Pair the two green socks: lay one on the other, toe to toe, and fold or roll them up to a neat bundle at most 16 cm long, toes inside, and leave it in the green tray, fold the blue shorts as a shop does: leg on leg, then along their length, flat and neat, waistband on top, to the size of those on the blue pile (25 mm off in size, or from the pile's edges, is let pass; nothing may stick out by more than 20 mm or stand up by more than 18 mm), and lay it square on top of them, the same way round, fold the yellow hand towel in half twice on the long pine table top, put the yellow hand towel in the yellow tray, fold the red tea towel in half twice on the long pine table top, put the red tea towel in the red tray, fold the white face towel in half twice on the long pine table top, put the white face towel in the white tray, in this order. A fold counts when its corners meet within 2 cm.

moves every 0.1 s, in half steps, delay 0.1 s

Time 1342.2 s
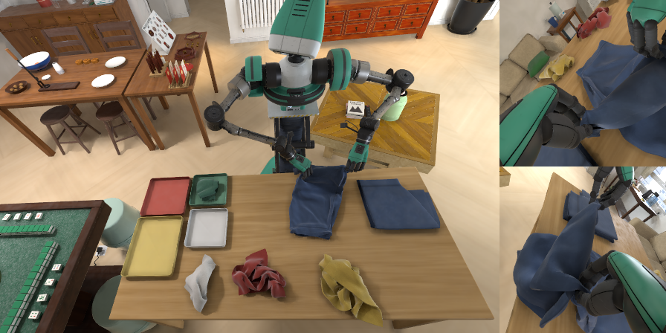C552 R545750434505600498592495461003t514544623i520561625m504561626r487554621l472556609e443682471 L598738429497600496547505588000t517458624i521441625m504449626r488452622l473449609e668686515

hold
hold
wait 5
R499498498500502500500 L499496496
R498496494 L498494490
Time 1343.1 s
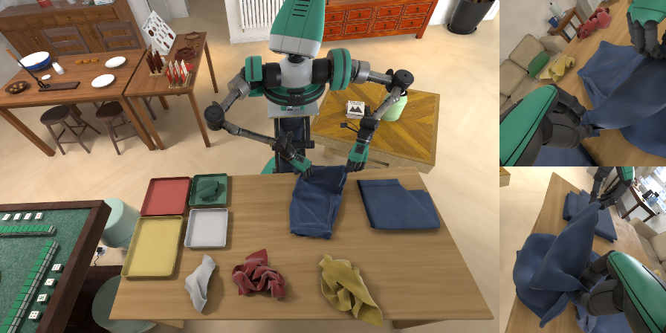C552 R545750434505600498592495461003t514544623i520561625m504561626r487554621l472556609e443682471 L598738428497600495547505588000t517458624i521441625m504449626r488452622l473449609e668686515

R497494491500504500500 L496490478
R496492484500506500500 L496486467498500501500
R495492481500506500500 L495484457496500501500
R495490476500508500500 L493484453
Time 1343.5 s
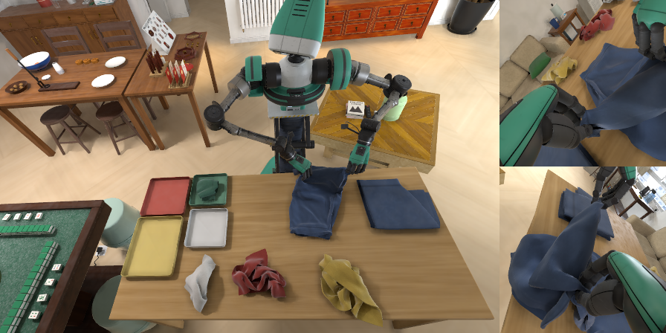C552 R544749432505600498591495458003t514544623i520561625m504561626r487554621l472556609e443682471 L597735423497600494547507588000t517458624i521441625m504449626r488452622l473449609e666691512

R495492476500508500500 L492486450496500501500
R495494476500508500500 L492490450
R493498477500506500500 L492494450
R493498477500506500500 L492496450
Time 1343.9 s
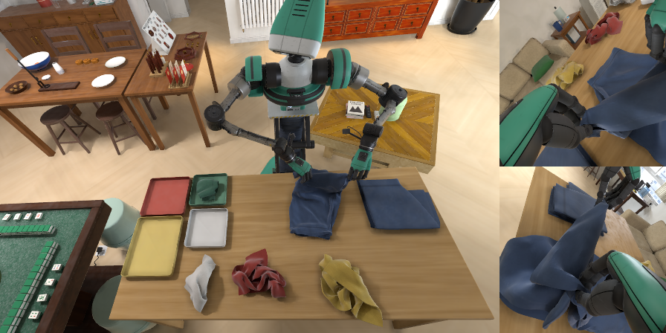C552 R543748426504600498588495453003t514544623i520561625m504561626r487554621l472556609e444681470 L596733412496600493547508588000t517458624i521441625m504449627r488452622l473449609e661699504

R493500477500506500500 L490502450
R493504475500506500500 L491510452498498501500
R493506477 L493516452
R495508476498504501500 L493522452
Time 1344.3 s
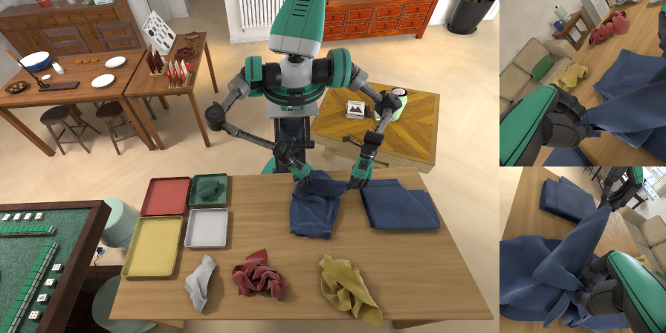C552 R542748421504600498586495450003t514544623i520561625m504561626r487554621l472556609e445681470 L594734402495600493546508588000t517458624i521441625m504449627r488452622l473449609e654704496

R495512476498504501500 L493528452499498498500
R495516476500504500500 L493532452499496498500
R494516479500504500500 L493534453498496501500
R495516481500504500500 L494534460498496501500
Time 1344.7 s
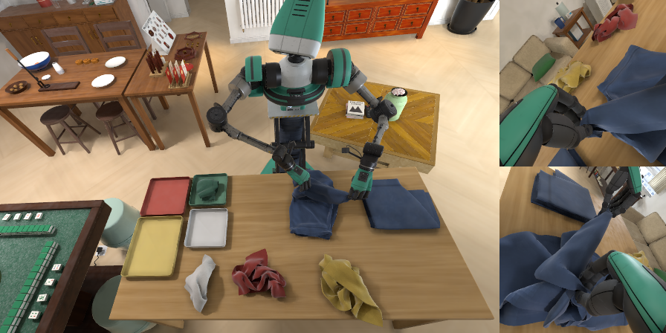C552 R541751416504600498585495448003t513544623i520561625m504561626r487554621l472556609e446683469 L592741391496600493545508589000t517458624i521441625m504449627r488452622l473449609e647708489

R495514481500504500500 L493532464
R497514480500504500500 L494530466
R497514482498504501500 L495530470498496501500
R496516484498504501500 L498530471
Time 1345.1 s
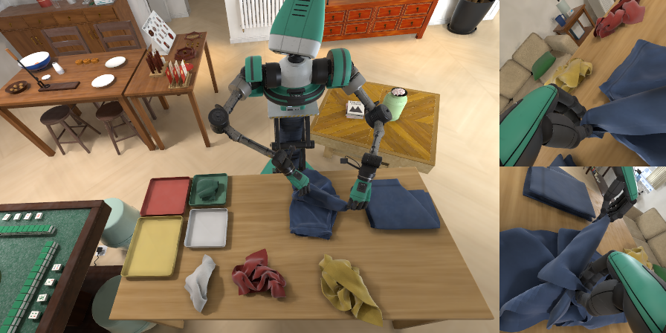C552 R540754412504600497584495445003t513544623i520561625m504561626r487554621l472556609e448684468 L591748383496600493543508590000t517458624i521441625m504449627r488452622l473449609e641710484

R494516485500504500500e507500495 L498532471499496498500
R496514484500504500500 L496532472499496498500
R496514484500504500500 L497532475500496500500
R498516488500504500500 L498532477498496501500
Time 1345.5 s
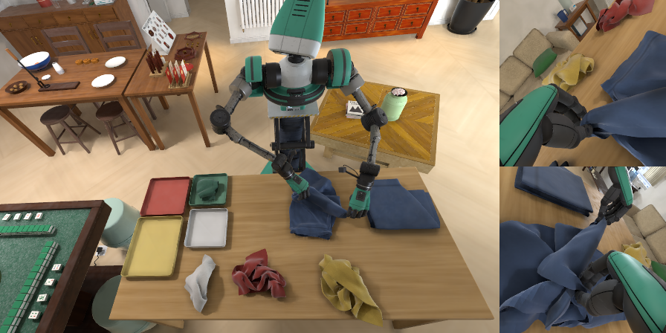C552 R540758408504600497582495443003t513544623i520561625m504561626r487554621l472556609e450685467 L590755377496600493541508591000t517458624i521441625m504449627r488452622l473449609e635712480

R496516489 L497530480498496501500
R497514491500502500500 L498528484
R497512493 L500524487
R500512494 L500522489
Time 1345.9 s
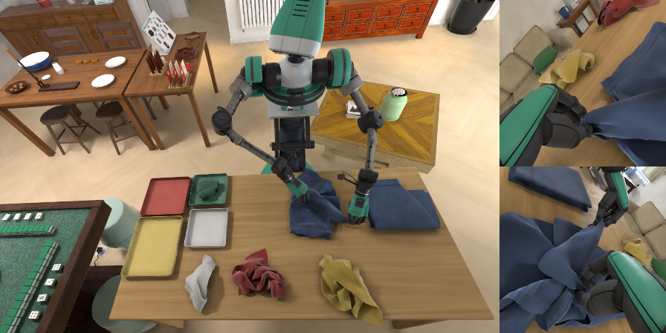C552 R539761406504600497581495441003t513544623i520561625m504561626r487554621l472556609e451687467 L589762373496600492539509592000t517458624i521441625m504448627r488452622l473449609e630713478

R500512494 L498520490
R498512494 L498520490
R499510496 L499516492
R499508498 L499512496
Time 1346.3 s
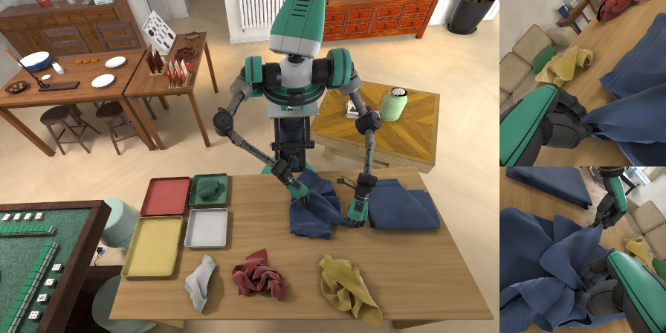C552 R539763405504600497581495442003t513544623i520561625m504561626r487554621l472556609e453688466 L589766371496600492539509592000t517458624i521441625m504448627r488452622l473449609e627713476

R499504498 L501508497
L500506500
L500502500
hold
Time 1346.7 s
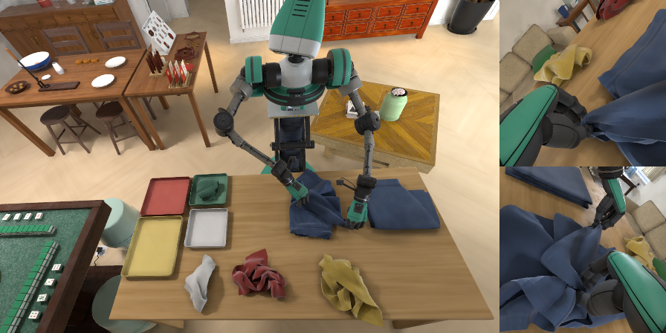C552 R539764404504600497581495441003t513544623i520561625m504561626r487554621l472556609e453689466 L589768371496600492539509592000t517458624i521441625m504448627r488452622l473449609e626714476

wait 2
L500502500
L502506499
L503508501
L503508501
L503508501
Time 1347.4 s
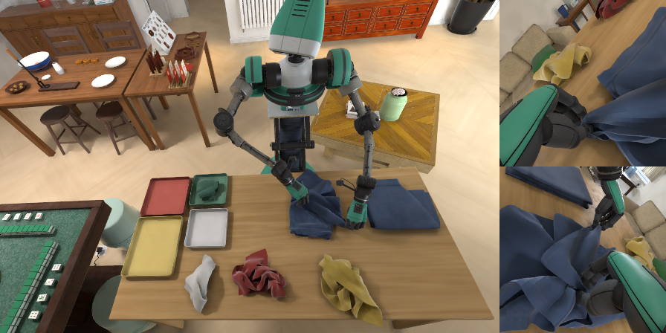C552 R539764404504600497581495441003t513544623i520561625m504561626r487554621l472556609e453689466 L589769371496600492539509592000t517458624i521441625m504448627r488452622l473449609e626714476

L503506501
L501504502
L500502500
hold
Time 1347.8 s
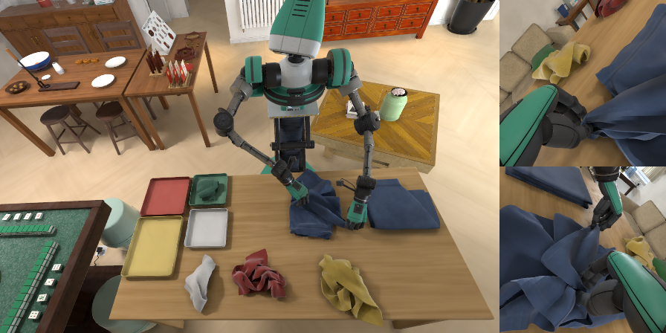C552 R539764404504600497581495441003t513544623i520561625m504561626r487554621l472556609e453689466 L589770371496600492539509592000t517458624i521441625m504448627r488452622l473449609e626714476

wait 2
Lt500483492i500507497m500507496r500497500l499498501
Lt499500498i500497500m500494499r500492500l496488502
Lt498519500i500486501m500477501r499475501l498477501
Lt498525501i500482501m501475499r500473500l500477500
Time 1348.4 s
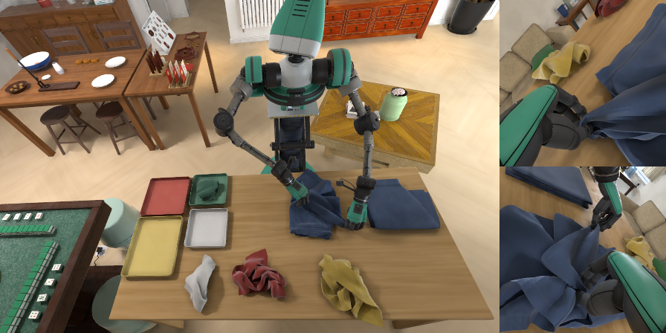C552 R539764404504600497581495441003t513544623i520561625m504561626r487554621l472556609e453689466 L589770371496600492539509592001t517458623i521440625m503445626r488447622l470443610e626714476

Lt498527501i500483501
Lt499514500i500492500l501491499
Lt500505500i500498500l502495499
hold
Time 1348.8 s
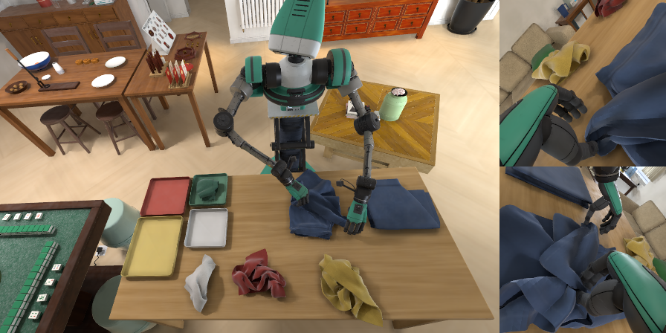C552 R539764404504600497581495441003t513544623i520561625m504561626r487554621l472556609e453689466 L589770371496600492539509592048t515485624i521422626m504423625r488423622l471422610e626714476

Lt500499500
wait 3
L502496499
L506492498
L509484497
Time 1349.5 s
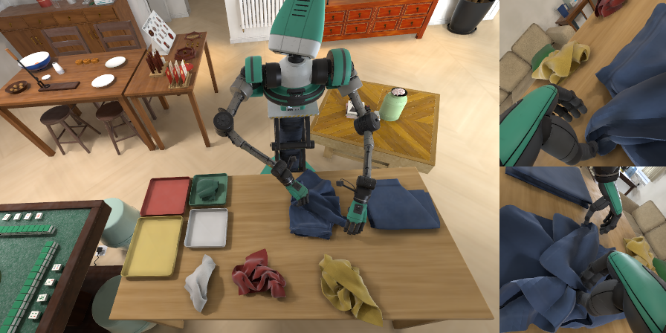C552 R539764404504600497581495441003t513544623i520561625m504561626r487554621l472556609e453689466 L590770371496600492539509592047t515484624i521422626m504422625r488422622l473420609e626714476

L512478498
L516472496
L516468498
L513466500
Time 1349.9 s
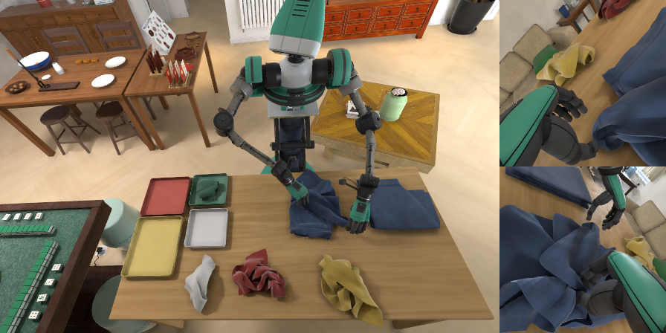C552 R539764404504600497581495441003t513544623i520561625m504561626r487554621l472556609e453689466 L592766370496600492539509592047t515484624i521422626m504422625r488422622l473420609e628713476

L510466505
L508466510
L506466515
L504466518
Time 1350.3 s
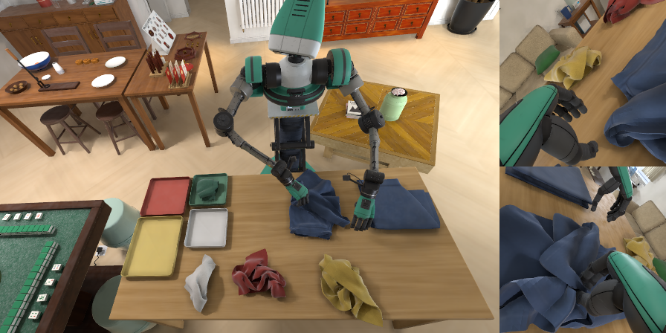C552 R539764404504600497581495441003t513544623i520561625m504561626r487554621l472556609e453689466 L594758371496600492539509592047t515484624i521422626m504422625r488422622l473420609e631711477

L503466520e526490512
L501470521
L501474519
L499484515
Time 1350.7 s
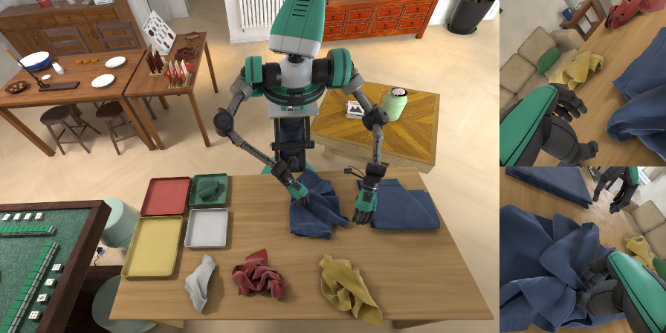C552 R539764404504600497581495441003t513544623i520561625m504561626r487554621l472556609e453689466 L595751375496600491539509592047t515484624i521422626m504422625r488422622l473420609e636710479

L500490511
L500496504
hold
hold
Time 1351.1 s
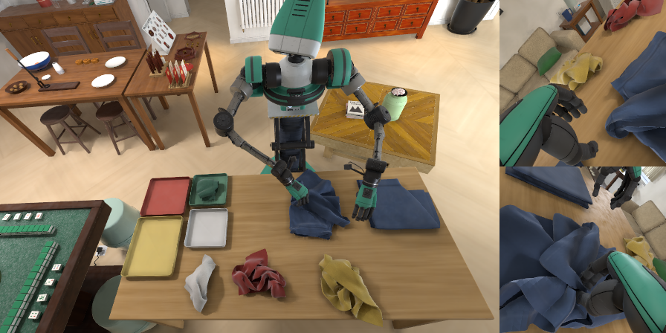C552 R539764404504600497581495441003t513544623i520561625m504561626r487554621l472556609e453689466 L595749377496600492539509592047t515484624i521422626m504422625r488422622l473420609e638709481

hold
Rt504517492i500488496m500493497r500500499l500502501
Rt503500499i500499499m500502499r500510501l499510501
Rt502480501i501511500m500512499r500516501l500519501
Rt501473501i500516500m500515499r500519501l500517500
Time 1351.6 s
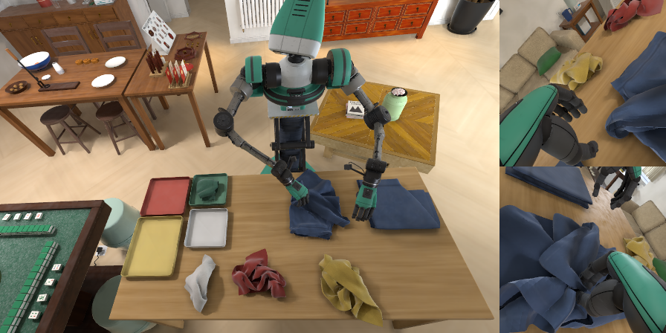C552 R539764404504600497581495441005t514543623i521562625m504562626r487559621l472562610e453689466 L595749377496600492539509592047t515484624i521422626m504422625r488422622l473420609e638709481

Rt500471501i500517500m500514500
Rt500478499i500508500m500507500r500510500l501508499
R500500500t500485499
Ri500499500
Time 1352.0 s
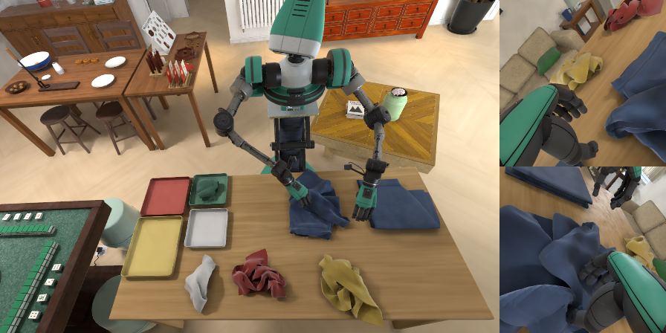C552 R539764404504600497581495441050t515513624i521578625m504577625r487576622l472578610e453689466 L595749377496600492539509592047t515484624i521422626m504422625r488422622l473420609e638709481

Rt500498500r500499500l500499500
Rt500514500i500495499m500498499r500495500l500495500
Rt501525498i500490499m500495499
Rt502529496i500488498m500494499
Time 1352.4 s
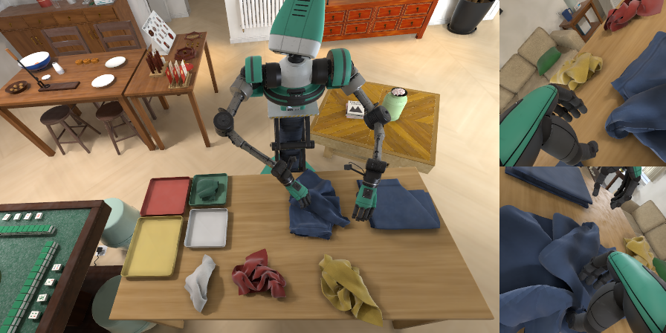C552 R539764404504600497581495441046t515515623i521575625m504577624r487575622l473577609e453689466 L595749377496600492539509592047t515484624i521422626m504422625r488422622l473420609e638709481

Rt501519497i500491499m500493500r500496500l500496500
Rt500506499m500494500r500493500l500493500
Rt499495502i500499501r500492500l500492500 L501498502
R498496501t499493503m500497501r500493500l500493500 L500496506
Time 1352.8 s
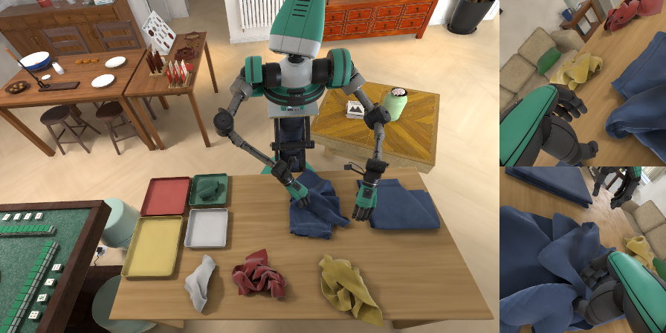C552 R539764404504600497581495441016t516536621i521565624m504569624r487569622l473571609e453689466 L595749377496600492539509592047t515484624i521422626m504422625r488422622l473420609e638709481

R498490501t499493502 L501490515
R496482500r500497500l500497500 L503484525500502500500
R494476500500502500500t500498501m500498500r500497500l500497500 L504480533
R492472501500504500500t500498501m500499500 L502476540500504500500
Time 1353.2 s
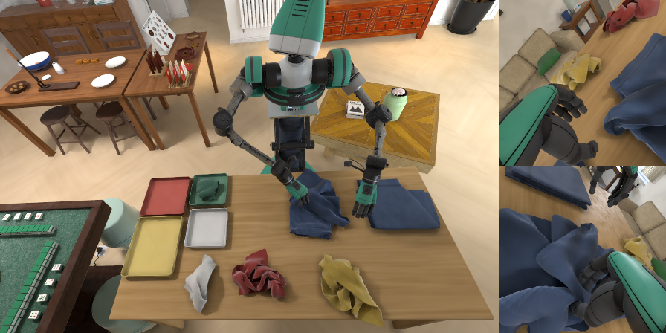C552 R538762404504600497581495441022t515529623i521565625m504567625r487563622l473565609e452688466 L595747381496600492540509591047t515484624i521422626m504422625r488422622l473420609e640709483

R494472502500504500500 L502476546502504499500
R494472502500504500500m500499500l500499500 L500480547502504499500
R494472502500506500500t500495500i500506501m500506500r500508499l500509500 L497486548500504500500
R493474503500506500500t500489500i500512501m500512500r500514500l499516500 L494490547500506500500
